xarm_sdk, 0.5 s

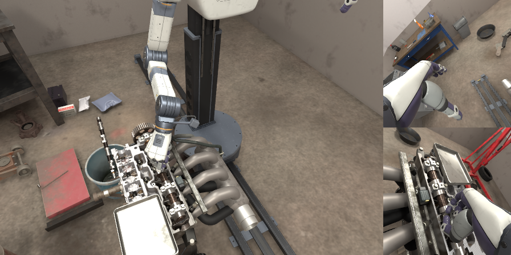R 434 -442 739, 0 0 -100, 68 -73 0, 0, tips 17 35 106, 19 55 108, 7 44 65, -10 41 58, -22 41 53. L 626 -12 1258, 0 0 -100, -100 0 0, 96, tips 15 12 123, 21 -106 124, 4 -106 125, -13 -107 122, -28 -104 102. Base. Camera 920 -563 1474, -61 29 -74, 44 90 -1
right.set_servo_cartesian([434.0, -441.7, 738.7, 179.9, -0.2, 43.1])
right.set_gripper_position(0)
right.move_thumb(17.3, 34.7, 106.4)
right.move_index(19.1, 55.2, 108.3)
right.move_middle(6.8, 43.8, 64.6)
right.move_ring(-9.7, 41.2, 57.9)
right.move_little(-21.7, 40.7, 52.6)
left.set_servo_cartesian([626.1, -11.8, 1257.6, 179.9, 0.0, -90.0])
left.set_gripper_position(850)
left.move_thumb(15.0, 12.0, 123.1)
left.move_index(21.1, -105.6, 124.2)
left.move_middle(4.0, -106.2, 125.3)
left.move_ring(-12.6, -106.9, 121.5)
left.move_little(-28.2, -104.4, 102.2)
base.move(0.0, 0.0, 0.0)

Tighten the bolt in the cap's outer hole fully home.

right.set_servo_cartesian([434.9, -441.9, 736.7, 179.9, -0.1, 96.7])
right.set_gripper_position(37)
right.move_thumb(16.4, 32.6, 106.5)
right.move_index(18.4, 60.0, 108.1)
right.move_middle(6.8, 43.5, 65.0)
right.move_ring(-9.9, 41.0, 57.6)
right.move_little(-20.8, 40.6, 52.6)
left.set_servo_cartesian([624.9, -12.9, 1258.3, 180.0, 0.0, -90.0])
base.move(-0.1, 0.0, 0.0)
